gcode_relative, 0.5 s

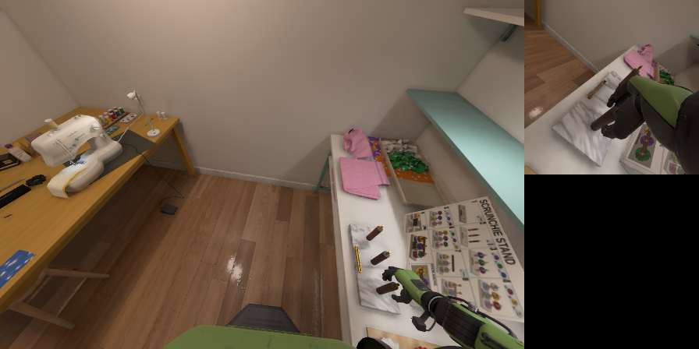R 282 -432 867, 1 0 -100, 100 5 1, 38, tips 15 20 124, 24 73 125, 6 73 125, -10 40 66. Base. Head 5 48. Camera 128 6 1582, 67 6 -74, 9 -100 0

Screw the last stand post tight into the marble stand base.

G91 G1 X0.8 Y-0.2 Z-0.2 A0.0 B0.0 C0.0 S3.7
M100 (thumb) 2.0 24.7 -6.6
M100 (index) -1.9 -14.8 -2.8
M100 (middle) -1.0 -14.0 -3.6
M100 (ring) 0.0 0.0 -2.1
